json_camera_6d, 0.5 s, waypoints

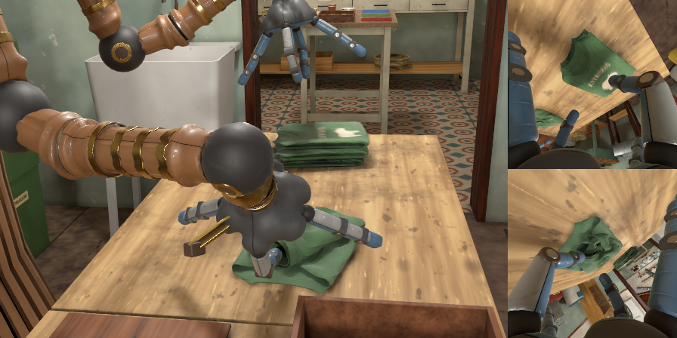R 37 96 974, 19 38 90, 18 -92 35, 47, tips 0 -34 179, 146 0 157, 0 33 179, -146 0 158. L 112 -225 1502, 23 96 14, 24 -20 95, 89, tips 0 54 179, 144 0 159, 0 -54 179, -146 0 158. Camera 500, -3 -94 -34
{"right": {"position": [0.037, 0.096, 0.974], "rotation": [-0.965, -0.093, 0.247, 0.178, -0.920, 0.348], "gripper": 0.047, "thumb": [0.000, -0.034, 0.179], "index": [0.146, 0.000, 0.157], "middle": [0.000, 0.033, 0.179], "ring": [-0.146, 0.000, 0.158]}, "left": {"position": [0.112, -0.225, 1.502], "rotation": [-0.942, 0.184, 0.279, 0.242, -0.200, 0.949], "gripper": 0.089, "thumb": [0.000, 0.054, 0.179], "index": [0.144, 0.000, 0.159], "middle": [0.000, -0.054, 0.179], "ring": [-0.146, 0.000, 0.158]}}

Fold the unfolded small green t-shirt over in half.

{"right": {"position": [0.032, 0.080, 0.949], "rotation": [-0.965, -0.095, 0.244, 0.179, -0.920, 0.348], "gripper": 0.060, "thumb": [0.000, -0.040, 0.179], "index": [0.146, 0.000, 0.158], "middle": [0.000, 0.040, 0.179], "ring": [-0.146, 0.000, 0.158]}, "left": {"position": [0.112, -0.225, 1.502], "rotation": [-0.941, 0.182, 0.287, 0.250, -0.199, 0.948], "gripper": 0.089, "thumb": [0.000, 0.054, 0.179], "index": [0.147, 0.000, 0.157], "middle": [0.000, -0.055, 0.178], "ring": [-0.146, 0.000, 0.157]}}
